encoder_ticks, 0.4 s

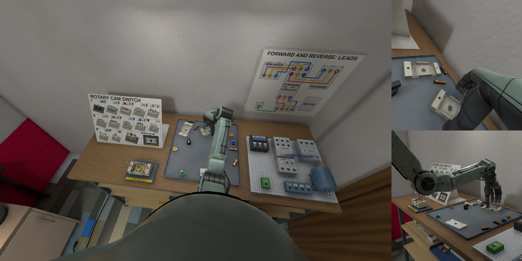R joints 1 29 73 19 -70 -32, 747 64 40, 0 0 -100, 87 49 0, 89, tips 19 2 149, 28 110 150, 5 110 150, -16 111 146. Torso joints 725. Base. Camera 103 16 833, 60 13 -79, 21 -98 0
2062,2374,2882,2264,1251,1684,89,19,2,149,28,110,150,5,110,150,-16,111,146,725,0,0,2048

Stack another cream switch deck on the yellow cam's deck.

2062,2371,2862,2266,1271,1676,82,19,6,149,28,107,150,5,106,150,-16,106,146,725,0,0,2048
